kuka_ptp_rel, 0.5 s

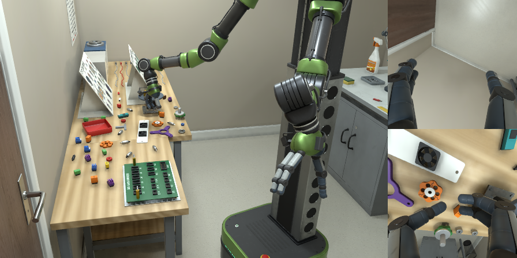R joints 40 26 52 21 -104 42, 479 -515 868, 0 -12 -99, 16 -98 12, 19, tips 0 -19 129, 12 18 131, -12 18 131. L joints 41 37 76 -30 -114 -46, 532 686 1125, 33 34 -88, -94 6 -33, 126, tips 0 75 145, 12 -74 147, -12 -74 147. Torso joints 783. Base. Camera 1101 1258 1654, -40 -81 -43, -90 44 1

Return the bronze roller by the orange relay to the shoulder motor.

R: PTP_REL {A1 -1.70, A2 -0.38, A3 1.09, A4 -6.44, A5 -3.41, A6 -11.37}
R: GRIP(18.9)
